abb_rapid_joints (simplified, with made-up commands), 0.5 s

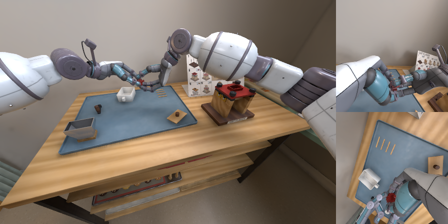R joints 124 36 -76 95 106 -68 142, 801 64 173, 0 97 -26, 14 -26 -96, 26, tips 21 32 153, 34 77 155, 9 80 154. L joints 124 57 -81 109 84 -35 74, 802 83 178, 0 -80 -60, -100 0 0, 19, tips 22 -29 153, 23 -83 155, 9 -56 78. Torso joints 279. Camera 263 -9 400, 78 -8 -62, -11 -99 0
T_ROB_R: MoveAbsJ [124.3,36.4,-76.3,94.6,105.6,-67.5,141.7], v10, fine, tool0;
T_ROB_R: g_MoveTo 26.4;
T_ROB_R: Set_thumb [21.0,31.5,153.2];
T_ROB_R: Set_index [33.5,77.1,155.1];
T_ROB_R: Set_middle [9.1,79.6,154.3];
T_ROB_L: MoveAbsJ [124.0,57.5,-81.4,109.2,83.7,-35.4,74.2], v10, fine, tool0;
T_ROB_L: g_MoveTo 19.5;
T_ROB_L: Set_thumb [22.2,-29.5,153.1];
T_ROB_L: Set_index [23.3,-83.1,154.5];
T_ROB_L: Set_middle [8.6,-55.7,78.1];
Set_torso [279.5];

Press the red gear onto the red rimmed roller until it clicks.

T_ROB_R: g_MoveTo 11.7;
T_ROB_R: Set_thumb [21.5,38.1,152.0];
T_ROB_R: Set_index [32.8,72.4,153.9];
T_ROB_R: Set_middle [9.0,76.8,153.4];
T_ROB_L: g_MoveTo 35.7;
T_ROB_L: Set_thumb [22.0,-19.5,153.1];
T_ROB_L: Set_index [21.2,-95.7,154.5];
T_ROB_L: Set_middle [8.7,-54.6,90.6];
